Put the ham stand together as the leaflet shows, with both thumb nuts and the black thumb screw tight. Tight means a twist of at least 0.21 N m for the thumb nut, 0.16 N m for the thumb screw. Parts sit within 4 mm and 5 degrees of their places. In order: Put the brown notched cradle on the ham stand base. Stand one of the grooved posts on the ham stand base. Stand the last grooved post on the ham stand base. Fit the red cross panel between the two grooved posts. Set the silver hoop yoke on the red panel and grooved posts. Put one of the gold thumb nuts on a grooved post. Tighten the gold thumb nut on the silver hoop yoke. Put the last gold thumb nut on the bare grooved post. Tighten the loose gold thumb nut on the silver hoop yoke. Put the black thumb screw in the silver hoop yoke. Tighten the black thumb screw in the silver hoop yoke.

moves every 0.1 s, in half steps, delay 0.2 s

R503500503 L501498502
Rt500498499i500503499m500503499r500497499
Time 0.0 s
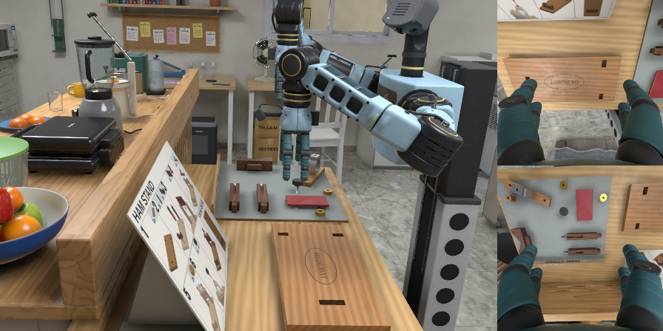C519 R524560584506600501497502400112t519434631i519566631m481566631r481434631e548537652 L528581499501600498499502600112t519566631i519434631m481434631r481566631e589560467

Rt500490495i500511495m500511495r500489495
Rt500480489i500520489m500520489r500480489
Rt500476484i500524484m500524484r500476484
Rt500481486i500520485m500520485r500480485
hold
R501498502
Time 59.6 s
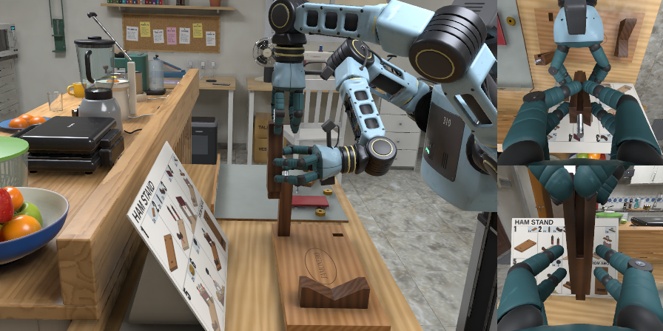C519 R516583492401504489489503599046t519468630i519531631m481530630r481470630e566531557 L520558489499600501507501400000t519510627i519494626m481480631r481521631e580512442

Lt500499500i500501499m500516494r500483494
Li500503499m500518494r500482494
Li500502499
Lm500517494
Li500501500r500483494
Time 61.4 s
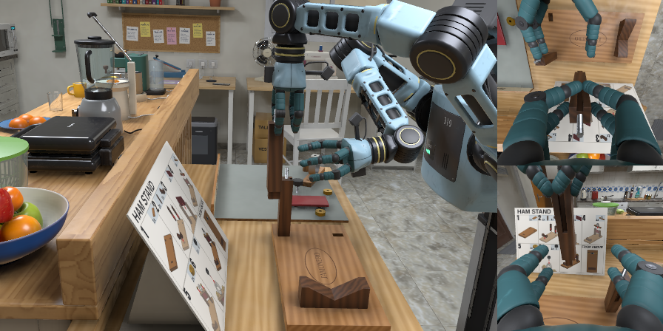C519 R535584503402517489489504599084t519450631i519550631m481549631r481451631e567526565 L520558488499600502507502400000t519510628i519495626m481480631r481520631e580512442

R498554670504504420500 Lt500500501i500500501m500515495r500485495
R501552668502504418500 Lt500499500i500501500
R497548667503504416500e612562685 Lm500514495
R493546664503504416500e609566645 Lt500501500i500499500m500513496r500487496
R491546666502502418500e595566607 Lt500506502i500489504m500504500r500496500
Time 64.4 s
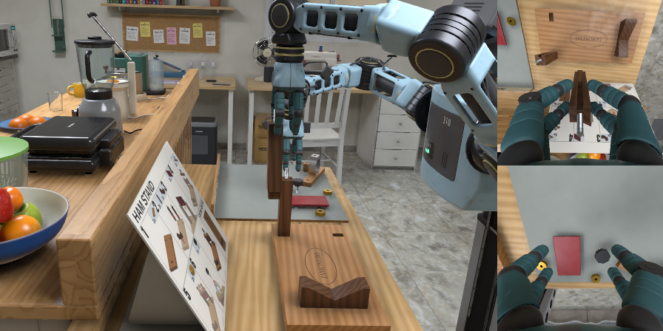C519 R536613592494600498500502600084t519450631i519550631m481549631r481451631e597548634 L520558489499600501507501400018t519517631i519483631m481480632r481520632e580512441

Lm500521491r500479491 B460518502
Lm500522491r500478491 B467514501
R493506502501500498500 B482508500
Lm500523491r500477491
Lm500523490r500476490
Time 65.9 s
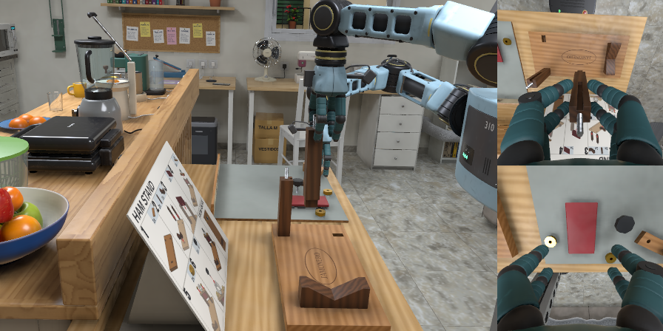C519 R555613583494600498500502600084t519450631i519550631m481549631r481451631e615548625 L539558480499600501507501400018t519517631i519483631m481480632r481520632e599512433

Lm500529487r500471487
hold
Lm500530486r500470486
hold
Lm500531486r500469486
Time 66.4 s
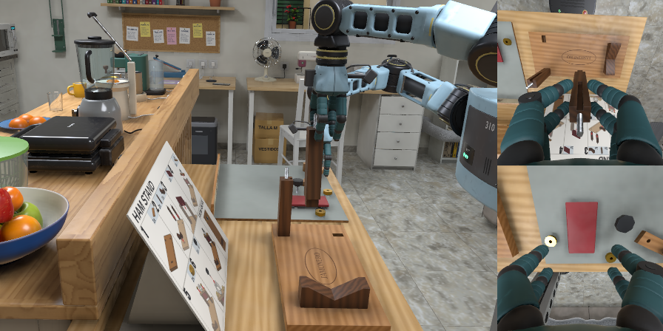C519 R555612583494600498500502600084t519450631i519550631m481549631r481451631e615548625 L540558480499600501507501400018t519517631i519483631m481480632r481520632e599512433

Lm500531485r500469485
Lm500532485r500468485
L504502501500506500500
L512510516500528500500m500533484r500468484
L518518530500554500500r500467484
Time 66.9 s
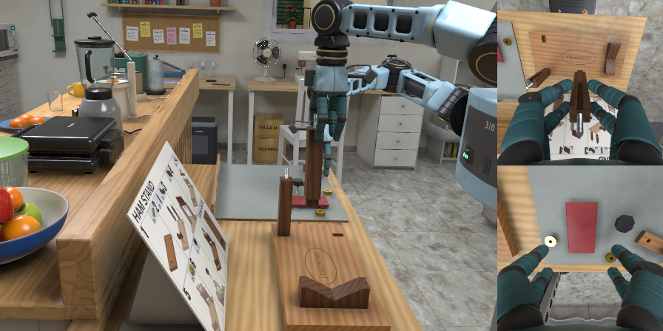C519 R555612583494600498500502600084t519450631i519550631m481549631r481451631e615548625 L540558480499600501507501400018t519517631i519483631m481480632r481520632e599512433

L527526545500582500500
L529530550502602501500m500534483r500466483
L531532552502614501500
L529530550502618499500
L530530548502618499500m500535482r500465482
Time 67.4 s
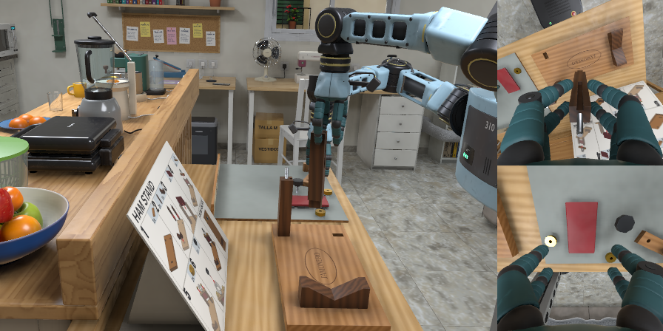C519 R555612583494600498500502600084t519450631i519550631m481549631r481451631e615548625 L543562488500600501463501407018t519517631i519483631m481480632r481520632e597514433

L529528546502618501500
L527528545502620501500m500536482r500464482e479522515
L525528544502620501500m500536481r500464481e478522519
L525528544500620500500
L525526544502620501500m500537481r500463481
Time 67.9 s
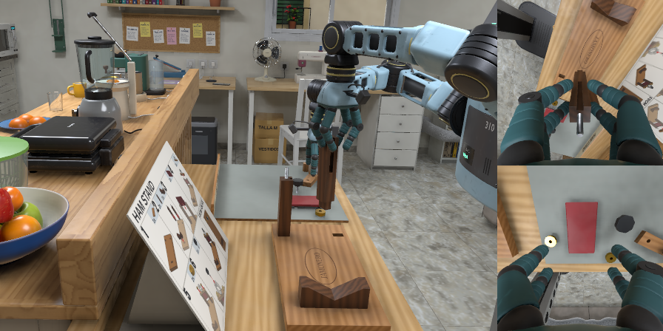C519 R555612583494600498500502600084t519450631i519550631m481549631r481451631e615548625 L548568499501600502407502464018t519517631i519483631m481480632r481520632e593519435

L525528543502620501500m500537480r500463480
L527528543502620499500m500538480
L527528543502620501500m500538479r500462479
L527528543502618501500
L529530546502618501500
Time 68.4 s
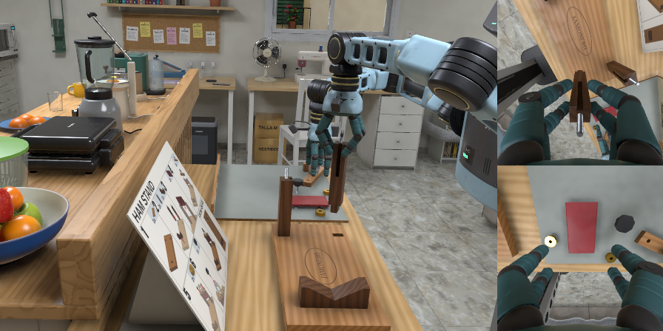C519 R555612583494600498500502600084t519450631i519550631m481549631r481451631e615548625 L553574509503600500410502543018t519517631i519483631m481480632r481520632e588524439

L528534547502620501500e482528534
L529544550502620501500
L526554547502610501500
L522560533502578501500m500538478r500462478
L513554518502544501500
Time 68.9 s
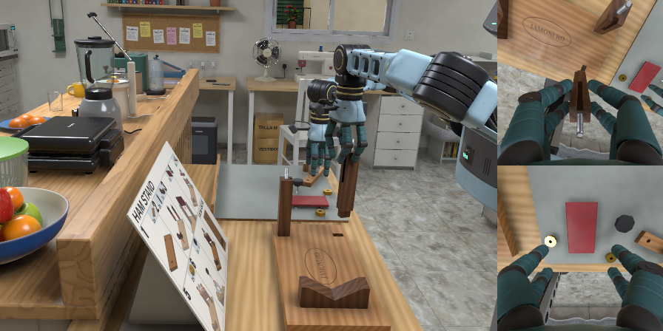C519 R555612583494600498500502600084t519450631i519550631m481549631r481451631e615548625 L559581519502600499470502595018t519517631i519483631m481480632r481520632e585529444

L509536507
L504520499
L502506499500502500500
hold
hold
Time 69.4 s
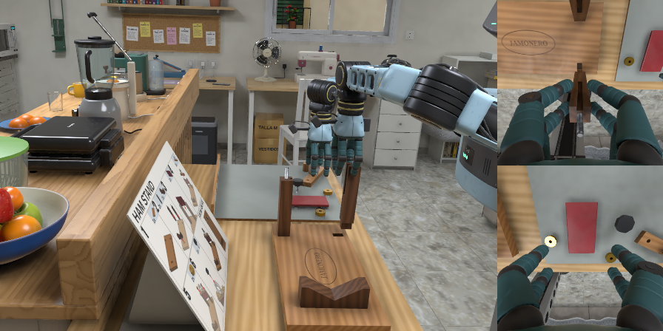C519 R555612583494600498500502600084t519450631i519550631m481549631r481451631e615548625 L561590522502600499496501600018t519517631i519483631m481480632r481520632e582534447

hold
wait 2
L502498494
L502498492
hold
L502498494
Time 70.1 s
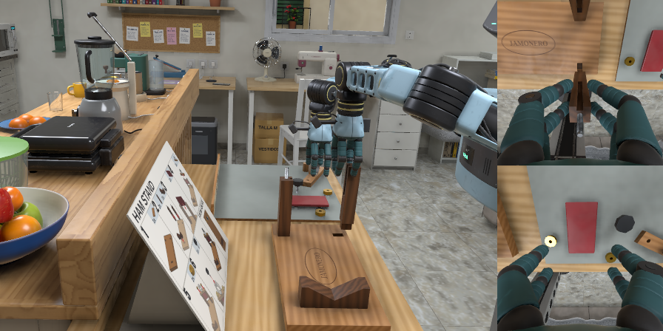C519 R555612583494600498500502600084t519450631i519550631m481549631r481451631e615548625 L561590522502600498496502600018t519517631i519483631m481480632r481520632e582535447

hold
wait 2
L492502498501500498500
L484506499
L475512499501502496500
L473512499501502496500
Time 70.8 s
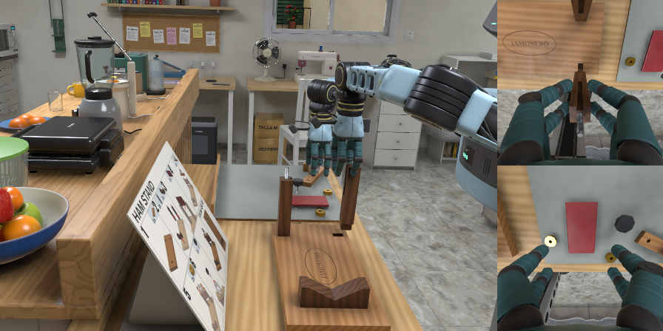C519 R555612583494600498500502600084t519450631i519550631m481549631r481451631e615548625 L561590521502600498496502600018t519517631i519483631m481480632r481520632e582535447

L480514498
L490512497
L497512497500500500500
L501510498
L501512498
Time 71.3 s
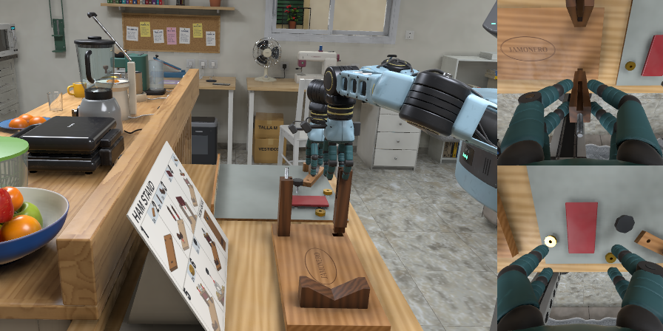C519 R555612583494600498500502600084t519450631i519550631m481549631r481451631e615548625 L556592522504600499497502600018t519517631i519483631m481480632r481520632e581537448

L502514499
hold
L503506497
hold
hold
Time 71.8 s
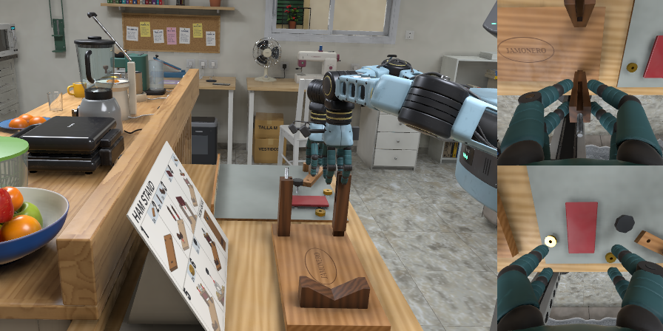C519 R555612583494600498500502600084t519450631i519550631m481549631r481451631e615548625 L556595522504600498497502600018t519517631i519483631m481480632r481520632e581539448

hold
L502512499
L502522499
L502526499
L502522499
hold
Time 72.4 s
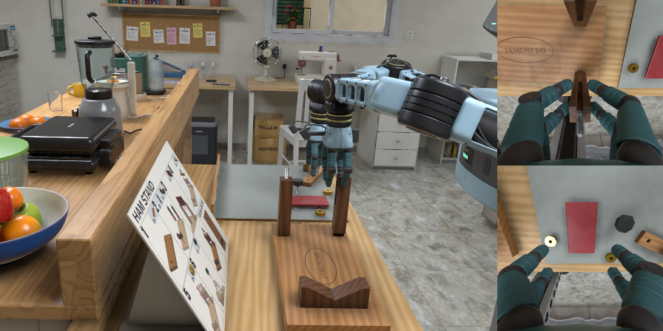C519 R555612583494600498500502600084t519450631i519550631m481549631r481451631e615548625 L556597522504600498497502600018t519517631i519483631m481480632r481520632e580539448

L503506497
hold
hold
Lt500507500i500493500m500533481r500467481
Lt500514500i500486500m500525485r500475485
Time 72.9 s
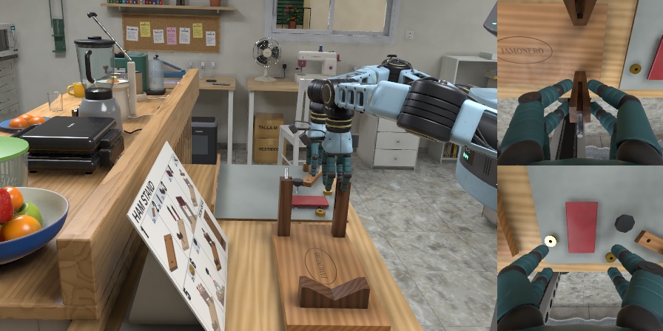C519 R555612583494600498500502600084t519450631i519550631m481549631r481451631e615548625 L556599522504600499497502600018t519517631i519483631m481480632r481520632e580540448

Lm500523486r500477486
Lt500508500m500521488r500479488
Lm500519490r500480490
Lm500517491r500482491
Lm500515493r500484493
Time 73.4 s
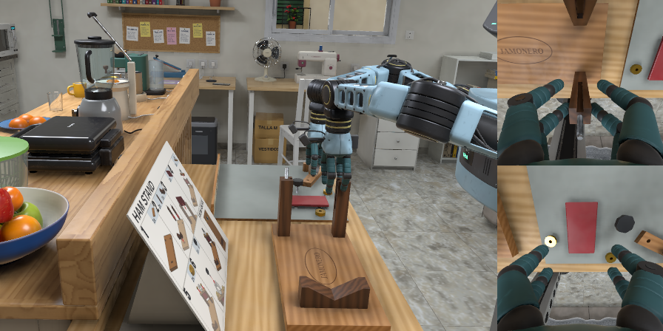C519 R555612583494600498500502600084t519450631i519550631m481549631r481451631e615548625 L556600522504600498497502600045t519531631i519469631m481480629r481520629e580541448

Lm500514494r500486494
Lm500512495r500488495
Lm500511497r500490497
Lm500509498r500492498
Lm500507498r500494498
Lm500506499r500495499
Lm500504500r500497500
Lm500502500r500499500
Lm500500501r500500501
Lm500498501r500502501
Lm500496501r500503501
Lm500495501r500504501
Lm500493501r500506501
Lm500494501r500506501
Lm500495500
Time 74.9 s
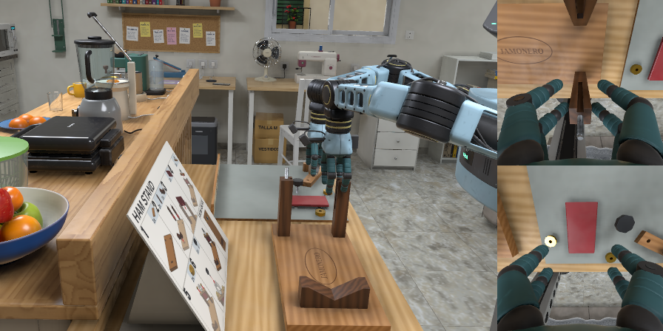C519 R555612583494600498500502600084t519450631i519550631m481549631r481451631e615548625 L556600521504600498497502600046t519531631i519469631m481476630r481524630e580541448

Lm500497500r500503500
hold
hold
R478506498 L502476499
R455516498 L502452499
R449540498 L502424499
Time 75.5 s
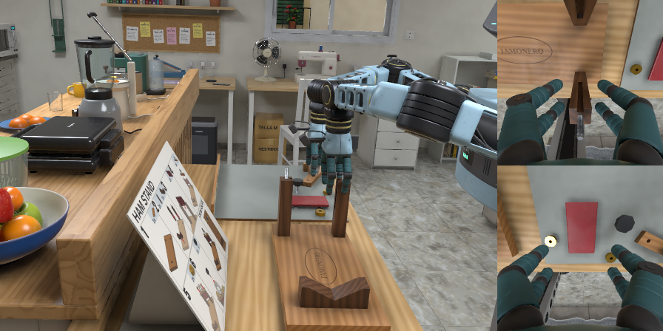C519 R555612583494600498500502600084t519450631i519550631m481549631r481451631e615548625 L556600521504600498497502600046t519531631i519469631m481469631r481531631e580541448

R461562497 L502406492
R480568498499500502500 L504392464
R492560498 L507386425e523450442
R501540496 L511400382
L515424351499498502500
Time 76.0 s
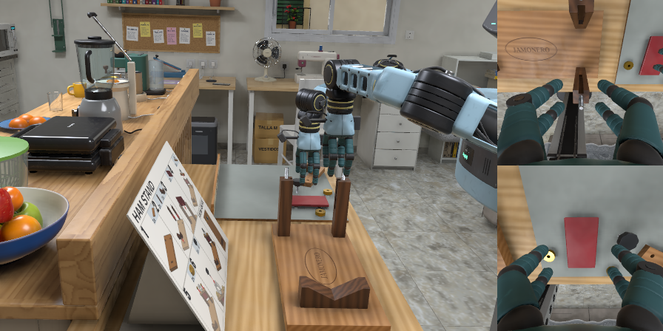C519 R547621583495600498500502600084t519450631i519550631m481549631r481451631e608549621 L556586520504600499497501600046t519531631i519469631m481469631r481531631e582535447

L517450330
L515470321
L515486317
L513494315e568528361
L513500315e578534370
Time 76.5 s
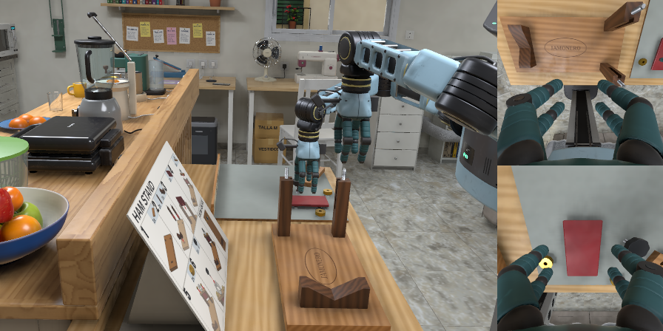C519 R547626582494600498500502600084t519450631i519550631m481549631r481451631e608551621 L558572493502600500496501600046t519531631i519469631m481469631r481531631e589530423

L514502313498500499500e586540381
L513504315e588546394
L513502315e589550407
L511504314e589552419
L512506312496500501500e588554431
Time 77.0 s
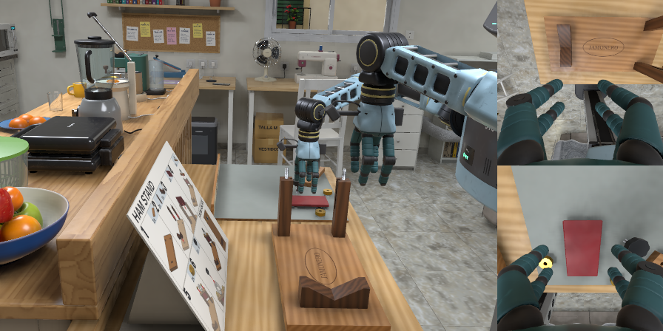C519 R547626582494600498500502600084t519450631i519550631m481549631r481451631e608551621 L560571458502600500496500600046t519531631i519469631m481469631r481531631e604537397

L514508313e585552443
L513506315
L513504315
L512502318498500501500
L513500335
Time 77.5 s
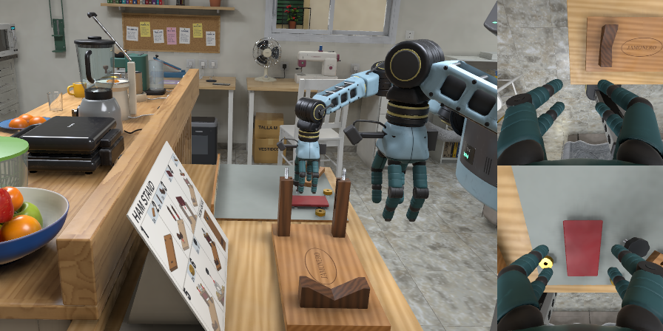C519 R547626582494600498500502600084t519450631i519550631m481549631r481451631e608550621 L562572421501600500496500600046t519531631i519469631m481469631r481531631e622547383

L512500362e534510491
L510500407
hold
hold
L504500495
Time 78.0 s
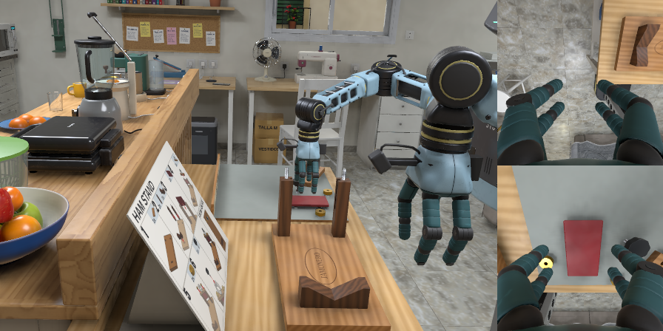C519 R547626582494600498500502600084t519450631i519550631m481549631r481451631e607550621 L563572391501600500496500600046t519531631i519469631m481469631r481531631e631552379

L502500499498500499500
hold
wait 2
R501500502 L503500503
L503500505
hold
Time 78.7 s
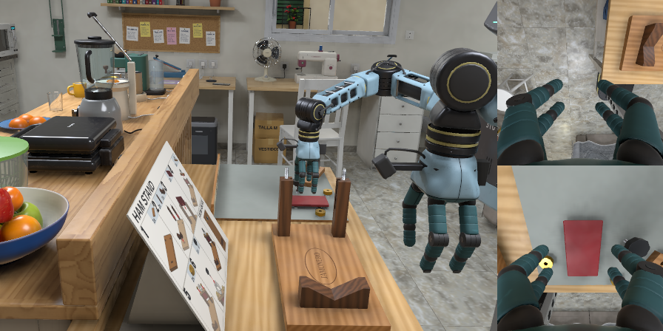C519 R547626582494600498500502600084t519450631i519550631m481549631r481451631e607550621 L564572389501600498496502600046t519531631i519469631m481469631r481531631e632552379

hold
L501498502
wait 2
R501524502
R503548505
R503564505502500501500
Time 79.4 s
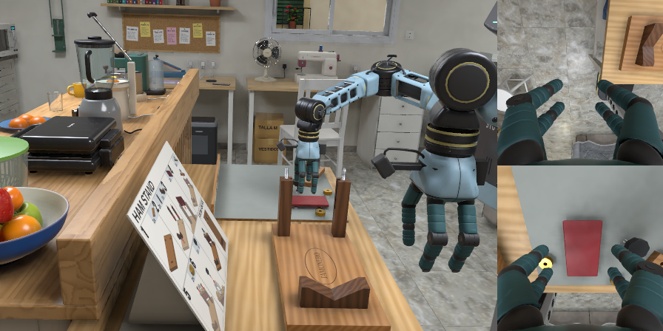C519 R547626582494600498500502600084t519450631i519550631m481549631r481451631e607550621 L564572389501600498496502600046t519531631i519469631m481469631r481531631e632552379

R503562505
R501552504
R501540502e492524498
R501524502
R502512501
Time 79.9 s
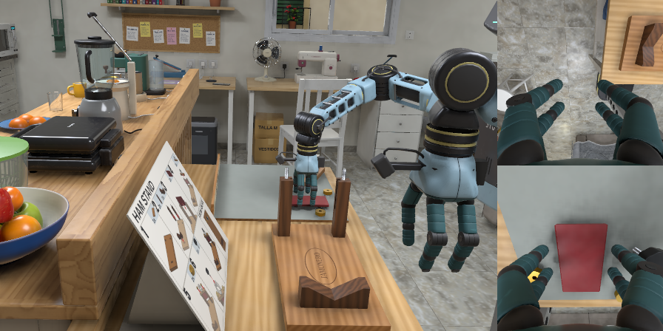C519 R547637583494600499500501600084t519450631i519550631m481549631r481451631e605553620 L563572389501600498496502600046t519531631i519469631m481469631r481531631e632552379

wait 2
R502500501
hold
Rt500506500i500494500m500495500r500505500
Rt500512500i500488500m500489500r500511500
Rt500512500i500488500m500489500r500511500
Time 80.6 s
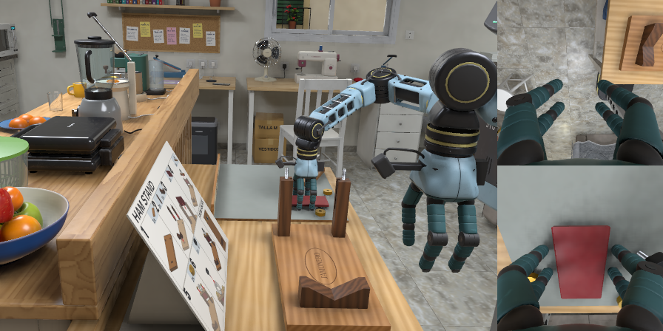C519 R547639583494600499500501600083t519450631i519550631m481549631r481451631e605556620 L564572389501600498496502600046t519531631i519469631m481469631r481531631e632552379

Rt500510500i500489500m500489500r500511500
Ri500489500m500490500r500510500
Rt500517498i500473496m500474496r500525496
Rt500526494i500459489m500460489r500539489
Rt500527494i500459488m500460489r500540489
Ri500459488m500460489r500539489
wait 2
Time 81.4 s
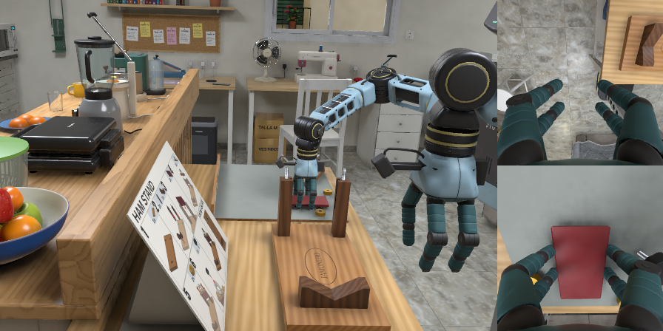C519 R547639583494600499500501600063t519461631i519541631m481540631r481461631e605556620 L564572389501600498496502600046t519531631i519469631m481469631r481531631e632552379

hold
R502494501
R502488501
R502476501
R502462501
R502446501
R502438501
R502450501
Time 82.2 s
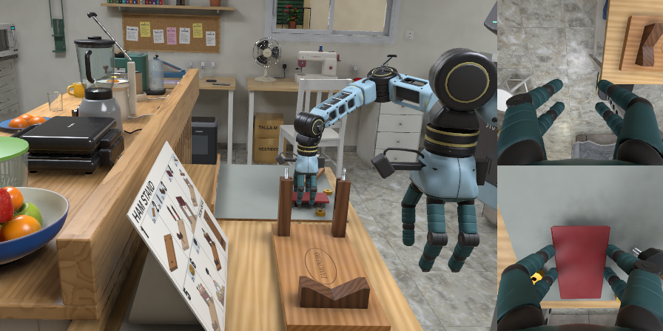C519 R547635583493600499500501600063t519461631i519541631m481540631r481461631e606555621 L564572389501600498496502600046t519531631i519469631m481469631r481531631e632552379

hold
hold
hold
hold
R499476475485500500500
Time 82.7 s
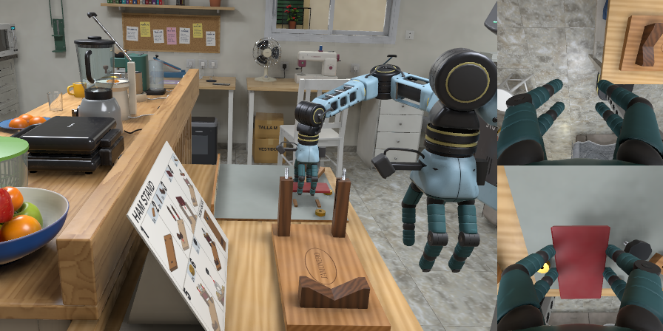C519 R547628583494600499500501600063t519461631i519541631m481540631r481461631e607553622 L564572389501600498496502600046t519531631i519469631m481469631r481531631e632552379

R496452447469500499500
R493422415444500499500
R490402395422498497500
R489390385404498495500
R490382383391500496500
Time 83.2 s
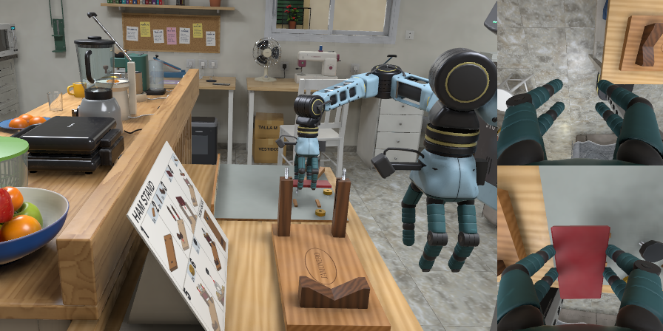C519 R546621574494598481500519598063t519461631i519541631m481540631r481461631e608553622 L564572389501600498496502600046t519531631i519469631m481469631r481531631e632552379

R490380381385500496500e507526506
R490380381380500497500e499532502
R490382381382502498500
R491386379385502496500
R490390374395502497500
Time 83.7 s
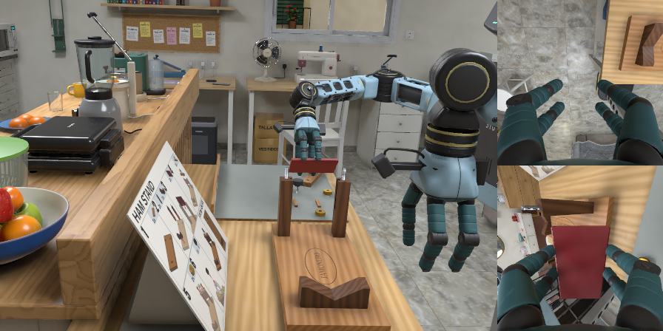C519 R544599547498561421500579561063t519461631i519541631m481540631r481461631e609556623 L564572389501600498496502600046t519531631i519469631m481469631r481531631e631552379

R491404377407502497500
R493446409434502498500
R499494446459502499500
R502516478
hold
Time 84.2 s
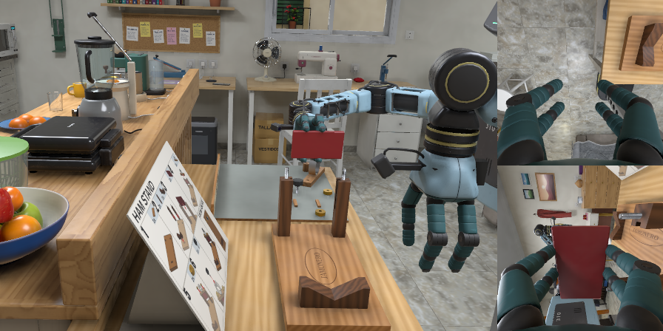C519 R542580522499506400503600506063t519461631i519541631m481540631r481461631e603565619 L563572389501600498496502600046t519531631i519469631m481469631r481531631e631552379

hold
hold
hold
hold
R502508501500502500500
R500516500
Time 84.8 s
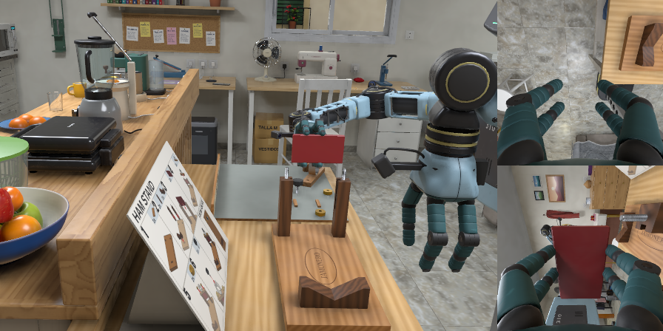C519 R543582520498500400503600500063t519461631i519541631m481540631r481461631e602569618 L564572389501600498496502600046t519531631i519469631m481469631r481531631e631552379

R501526498
R501532498502502501500e497506497
R502534499502504501500e497506497
R502532501
R502526501
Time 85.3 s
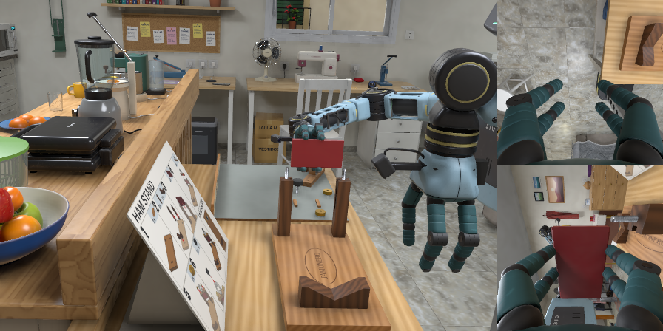C519 R542585520497500400503600500063t519461631i519541631m481540631r481461631e602571618 L564572389501600498496502600046t519531631i519469631m481469631r481531631e631552379

R502520501
R502516501
R501512502
R501512502
R502512501
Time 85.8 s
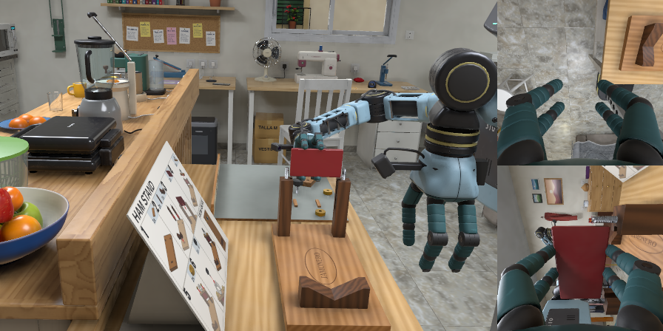C519 R542591520495500400503600500063t519461631i519541631m481540631r481461631e602572617 L564572389501600498496502600046t519531631i519469631m481469631r481531631e631552379

hold
hold
hold
R501492502
R501482502
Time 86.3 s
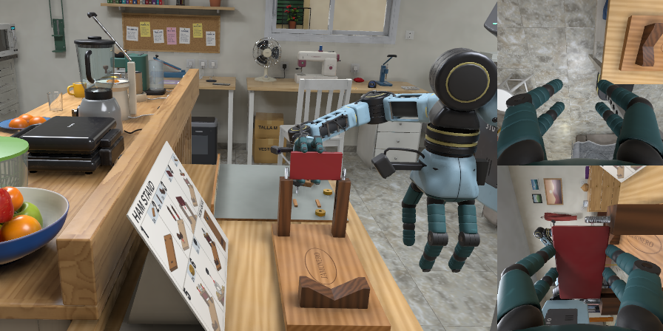C519 R542592519495500400503600500063t519461631i519541631m481540631r481461631e602573617 L564572389501600498496502600046t519531631i519469631m481469631r481531631e631552379

R501480502
R504484501499500502500
hold
hold
hold
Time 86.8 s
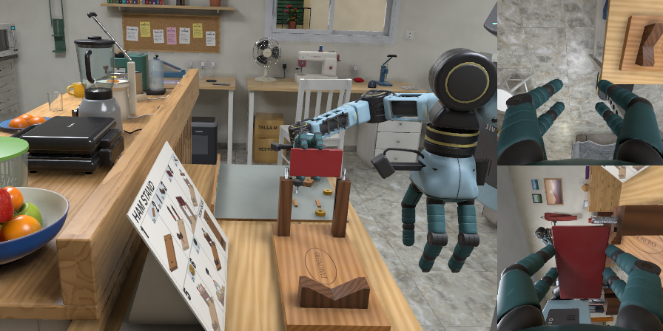C519 R542590520495500400502600500063t519461631i519541631m481540631r481461631e602572617 L564572389501600498496502600046t519531631i519469631m481469631r481531631e631552379

hold
R501498502
R503498505499498502500
R503502505
R503508505
R503512503
R504514501
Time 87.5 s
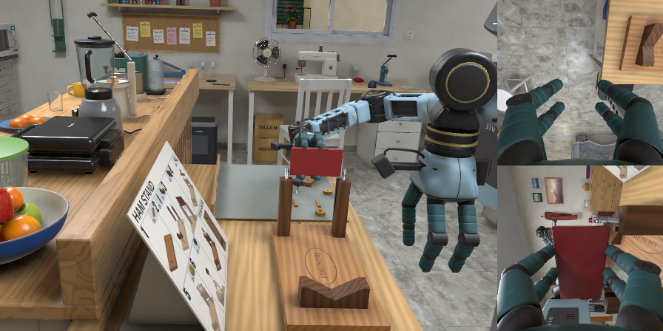C519 R542590520496500400502600500063t519461631i519541631m481540631r481461631e602572618 L564572389501600498496502600046t519531631i519469631m481469631r481531631e631552379

R504514501
R502514501
hold
hold
hold
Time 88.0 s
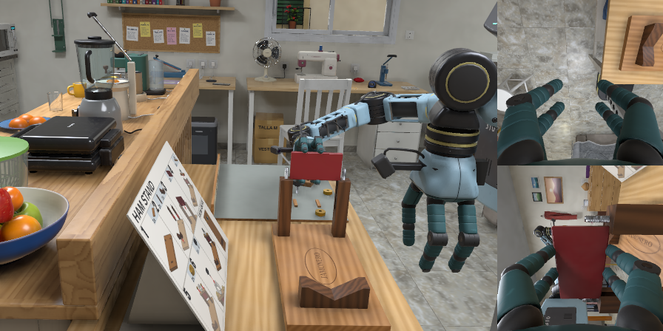C519 R542593520496500400501600500063t519461631i519541631m481540631r481461631e602573617 L564572389501600498496502600046t519531631i519469631m481469631r481531631e631552379

hold
R501516502
R501534502
R501548502
R503554503
R504556501e493518490
